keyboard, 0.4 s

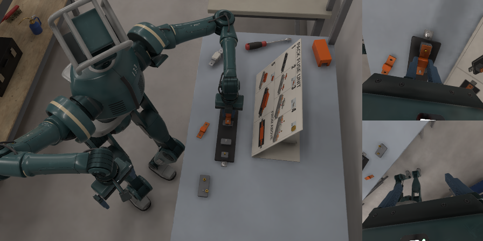R -276 1059 385, 0 100 0, -62 0 -78, 110. L 95 1342 812, 0 100 0, 99 0 -14, 24. Base. Camera 1392, -7 86 51, 100 8 0

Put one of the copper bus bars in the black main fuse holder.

L> d1 f7 x24
